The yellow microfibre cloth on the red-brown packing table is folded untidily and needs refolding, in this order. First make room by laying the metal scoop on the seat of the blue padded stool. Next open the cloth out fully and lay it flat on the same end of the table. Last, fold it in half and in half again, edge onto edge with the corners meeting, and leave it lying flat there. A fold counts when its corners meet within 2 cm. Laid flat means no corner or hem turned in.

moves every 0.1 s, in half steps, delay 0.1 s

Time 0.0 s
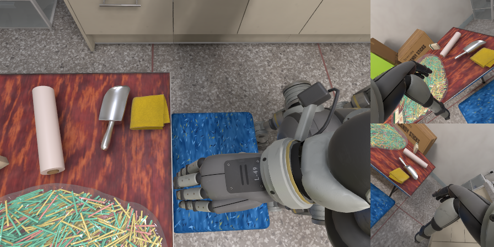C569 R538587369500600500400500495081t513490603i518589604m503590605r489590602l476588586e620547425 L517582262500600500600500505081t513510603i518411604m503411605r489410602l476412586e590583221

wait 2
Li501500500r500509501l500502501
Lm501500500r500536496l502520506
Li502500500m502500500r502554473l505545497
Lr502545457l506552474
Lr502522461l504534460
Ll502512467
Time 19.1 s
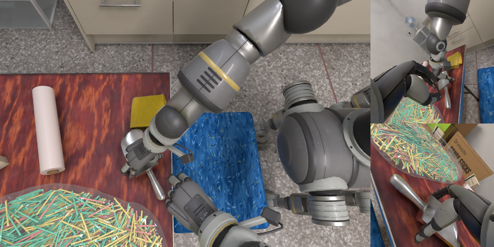C569 R481650278500600501415501448081t513490603i520586605m506589605r491534555l482533550e553563330 L507615260483597519566526429024t512479604i520442605m505442605r492466555l482467550e599575201

Ri500503499m500494500
Rt500502501m500494501
Rm500494501
Rm500495500
Rt500501500m500496499
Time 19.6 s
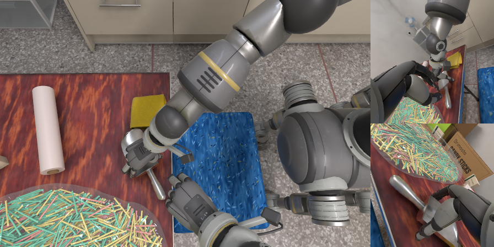C569 R481650278500600501415501448077t513493604i519584606m506580606r491534555l482533550e553563330 L507615259483597519566526429024t512479604i520442605m505442605r492466555l482467550e599575201

Rt500502501m500500499
Rt500508502i500499500m500498500r500500499l500500499
Rt500514503i500496501m500495500r500500497l501500498
Rt500518503i500495501m500492500
R500496500t500516502l501500498
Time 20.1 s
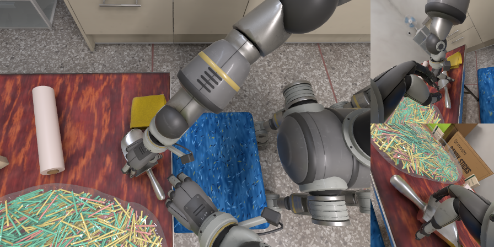C569 R481650278500600501415501448075t513494605i519584606m506579605r491534554l482533549e553563330 L507615260483597519566526429024t512479604i520442605m505442605r492466555l482467550e599575201

R502474502t500514502i500495501m500491499r500500498l501500498
R502450504t500511501i500494501m499490499r500500498
R504438506t500509501m500489499r500500498l500500498
R504440504e479476558
R502464504i500499500r500500498l500500498e485482533
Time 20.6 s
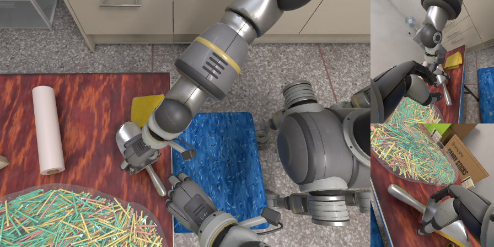C569 R482641279500600501415500448068t513499606i520580607m505579605r492534551l483533546e549561343 L507615260482597519566526429024t512479604i520442605m505442605r492466555l482467550e599575201

R500488502
hold
Rt499510501i500502499r500501498l500501499
R500498500
hold
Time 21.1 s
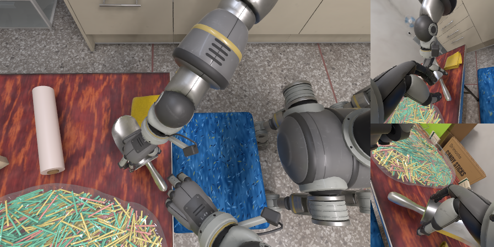C569 R482637279500600501415501448067t513499606i520579607m505578605r492534549l482533544e547559347 L507615260483597519566526429024t512479604i520442605m505442605r492466555l482467550e599576201

R502510500
R504528500
R504536500
R502532500
R500528500
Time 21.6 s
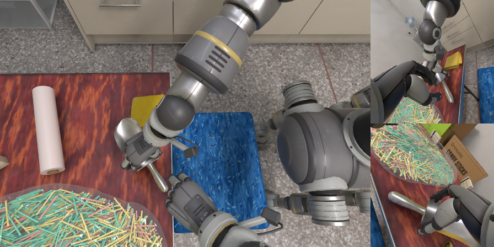C569 R483641279500600500415501448066t513500606i520579607m505579606r492534548l482534544e548561344 L507615259483597519566525429024t512479604i520442605m505442605r492466555l482467550e599576201

R502524500
R502522500
R500520500
R500516500t500504501i499500500m500494500r500501500
R500508500t500501500i500499500m499500500r500500499
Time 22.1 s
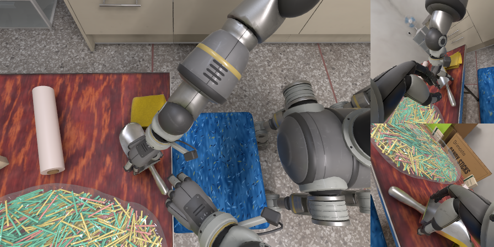C569 R483648279500600500415501448066t513500606i520580607m505579606r492534548l482534544e551563338 L507615260483597519566526429024t512479604i520442605m505442605r492466555l482467550e599576201

Rt500499500i500501500m500501500r500499500
Rr500499500
Rm500501500
Rt500500501i500501500m500501500
Rt500496500i500501500m500505500
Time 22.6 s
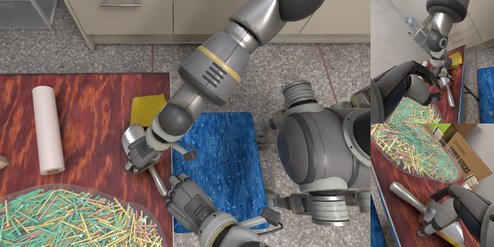C569 R483649279500600501415501448071t512498605i520581607m505581606r492534548l482534544e551564337 L507615260483597519566525429024t512479604i520442605m505442605r492466555l482467550e599576201

Rt501493498i500505498m500510499r500500503l500499503
Rt501493498i500507498m500509499r500499503
Rm500505499r500500505
Rt500498499r500500504l500500504
Rm500499500r500500502
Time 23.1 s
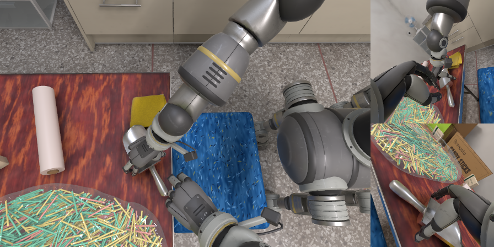C569 R483649279500600501415501448081t513490603i520587605m505591605r492533551l482533546e551564337 L507615260483597519566526429024t512479604i520442605m505442605r492466555l482467550e599576201

Rr500500502
hold
hold
Rr500500501
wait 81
R502504502502500498500
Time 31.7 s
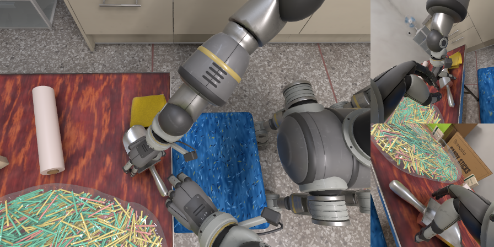C569 R483649279500600501415501448081t513490603i520589604m505590605r492533555l482533550e551564337 L507615260483597519566526429024t512479604i520442605m505442605r492466555l482467550e599576201

R504506504503500494500
R504508506503500492500
R504506504503500494500
hold
R500502500502500498500
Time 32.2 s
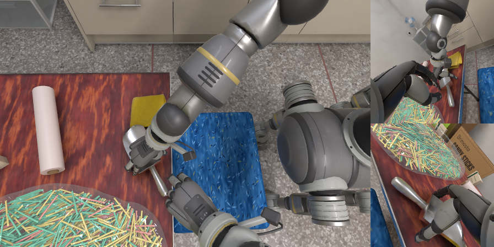C569 R484651280505600503415506448081t513490603i520589604m505590605r492533555l482533550e551563335 L507615260483597519566526429024t512479604i520442605m505442605r492466555l482467550e599576201

Rt500508501m500497500
R500500500t500511501m500494500
Rt500510501
Rt500508500m500494500
Rt500507500m500494500
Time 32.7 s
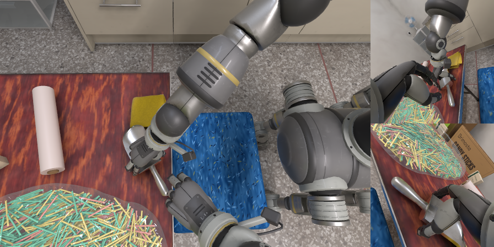C569 R484651280506600504415507448075t513500604i520589604m505584605r492533555l482533550e552563334 L507615260483597519566526429024t512479604i520442605m505442605r492466555l482467550e599576201

Rt500507500m500494500
Rt500507500m500494500
Rt500506500m500495500
Ri500497501m500497500
Rt500511500i500493502m500494500r500501499l501500499
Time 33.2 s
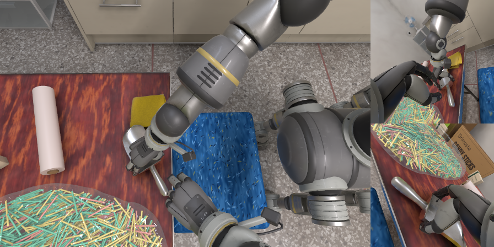C569 R484651280506600504415507448064t513508604i520589604m505579605r492533555l482533550e552563334 L507615260483597519566526429024t512479604i520442605m505442605r492466555l482467550e599576201

Rt501518499i500490503m500490500r500500497l501500498
hold
Rt501518498i499490503m500487499r500500498l501500498
R500498502r500500498l500500498
R500494502r500500498
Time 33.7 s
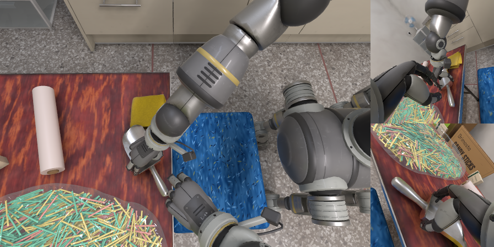C569 R484651280506600504415507448059t513511604i520587605m505578606r492533552l483533547e552563334 L507615260483597519566526429024t512479604i520442605m505442605r492466555l482467550e599576201

R498488502r500500498l500500498
R500480500
R502468500r500500498l500501498
R502454504e480478548
R502444504e478472550
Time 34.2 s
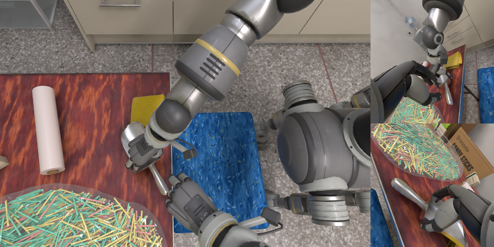C569 R484645281506600504415507448059t513511604i520586605m505578606r492533549l482533545e549562340 L507615260483597519566526429024t512479604i520442605m505442605r492466555l482467550e599576201

R502444504r499501499l500501499
R502466502
R500488502
hold
Rr500501499l500501499
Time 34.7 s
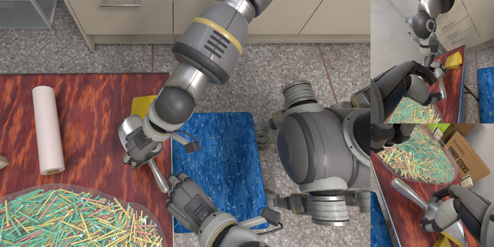C569 R485636282506600504415507448059t513511604i520586605m505578606r491534548l482535543e546557349 L507615260483597519566525429024t512479604i520442605m505442605r492466555l482467550e599576201

R506500499
R533500505
R561500515
R576500520
R580500521e519512563
R586502525e523512562
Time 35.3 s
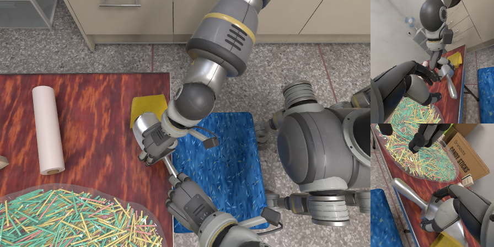C569 R496636285506600504415507448059t513511604i520586605m505578606r491535547l482536543e548560359 L507615260483597519566526429024t512479604i520442605m505442605r492466555l482467550e599576201

R591502526e529516560
R593506528e533518557
R591506528e534518551
R585514529e536518543
R576524526e535520533
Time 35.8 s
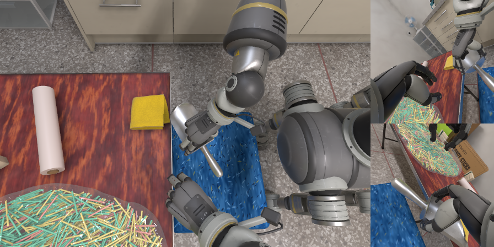C569 R521637292506600504415507448059t513511604i520586605m505578606r491535547l482536543e556564376 L507615260483597519566526429024t512479604i520442605m505442605r492466555l482467550e599576201

R564538521e536524521
R554550518e535528511
R543564514e532530501
R533576511e531532489
R523586508e530534479
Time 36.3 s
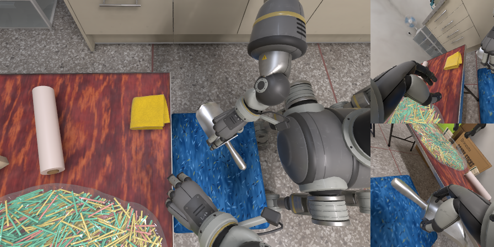C569 R537649298506600504415507448059t513511604i520586605m505578606r491535547l482536543e566571381 L507615260483597519566526429024t512479604i520442605m505442605r492466555l482467550e599576201

R517592507e530536469
R514596505e529538463
R514596505e530538455
R514596505e534538449
R512594505e537536441
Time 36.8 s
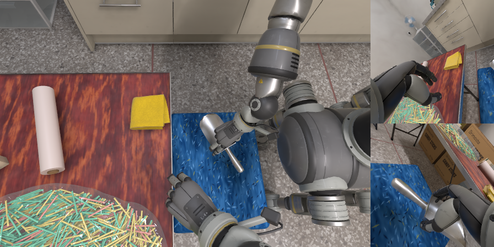C569 R542674300506600504415507448059t513511604i520586605m505578606r491535547l482536543e574581372 L507615260483597519566525429024t512479604i520442605m505442605r492466555l482467550e599576201

R512588505e537534437
R510578505e534528433
R506560503e529522437
R502544502e523514442
R500534500500502502500e519510442
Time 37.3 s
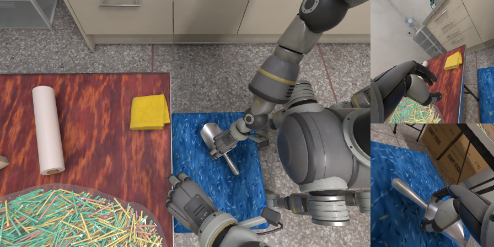C569 R545697301506600504415507448059t513511604i520586605m505578606r491535547l482536543e584589355 L507615260483597519566525429024t512479604i520442605m505442605r492466555l482467550e599575201

R500528500e517506442
R502518502500500500500e511504461
Re503502486
hold
hold
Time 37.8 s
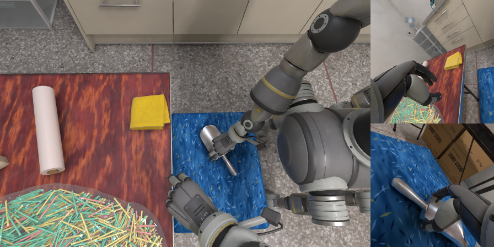C569 R545703301506600503415507448059t513511604i520586605m505578606r491535547l482536543e587591343 L507615260483597519566526429024t512479604i520442605m505442605r492466555l482467550e599575201

Rt500509499i500496501m500493499r500501500
R500500500t501500500i500499500m500499500r500500499
Rt500499500i500501500m500501500r500499500
Rr500499500
Rt499500500i500501500m500501500
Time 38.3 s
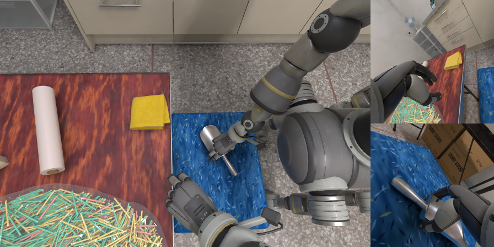C569 R545703301506600504415507448062t514509604i520587605m505580606r492535547l482536543e587591343 L507615260483597519566526429024t512479604i520442605m505442605r492466555l482467550e599575201

Rt500499500m500501500
Rt500496500m500505500r500500501
Rt500487500m500509500l500499501
Rt500480498i500501500m500510499r500500504l500499503
Rt500485499m500505500r500499504l500499504
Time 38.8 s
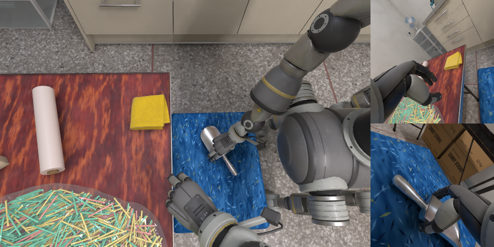C569 R545703301506600503415507448071t513504604i520588605m505585606r492534548l482535543e587591343 L507615260483597519566526429024t512479604i520442605m505442605r492466555l482467550e599575201

Rm500501500r500501505l500499503
Rt500499500m500499500r500500505l501499504
Rl501499503
hold
Rl500500501
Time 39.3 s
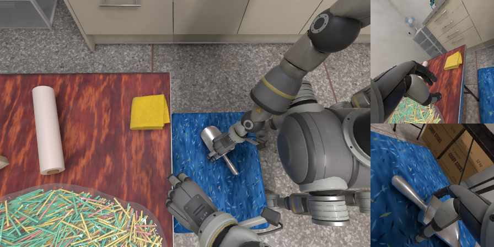C569 R545703301506600504415507448081t513489603i520588605m505590605r492534554l482533548e587591343 L507615260483597519566526429024t512479604i520442605m505442605r492466555l482467550e599575201

Rl500500501
hold
hold
R494478499
R494454497t500501500i500499500m500499500
R496438500t500504501i500496501m500496500
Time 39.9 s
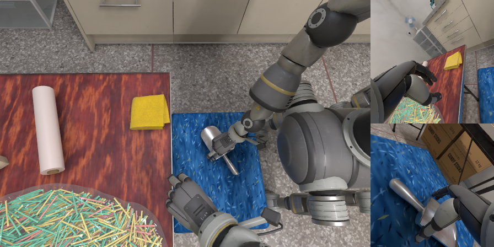C569 R544700301506600504415507448081t513489603i520588605m505590605r492534555l482533550e586590347 L507615259483597519566526429024t512479604i520442605m505442605r492466555l482467550e599575201

R496426498500498500500t500505501i500494500m500494500
R486416501500488502500t500508501i500494500m500492500
R476410506498476502500t500508501i500493499m500491500e444452575
R471408510498472502500t500509500i500492499m500490500e436442570
R471408512498470504500t500510500i500491500m500489500e439436561
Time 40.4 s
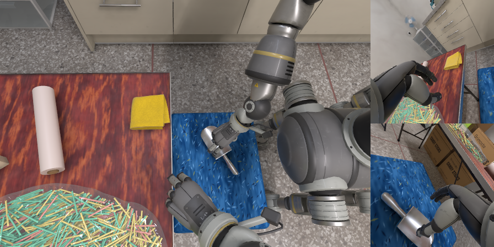C569 R540677302503600504421505439067t513499605i520577606m505579605r492534555l482533550e575582370 L507615260483597519566526429024t512479604i520442605m505442605r492466555l482467550e599575201

R471406512498470504500t500511500i500490500m500489500
R467406511498470504500t500511500i500495500m500495500
R465412511498470504500t500511500i500495500m500495500
R461420513498470502500t500509500i500495500m500494500
R457432514498470502500t500503500m500495500e441414511
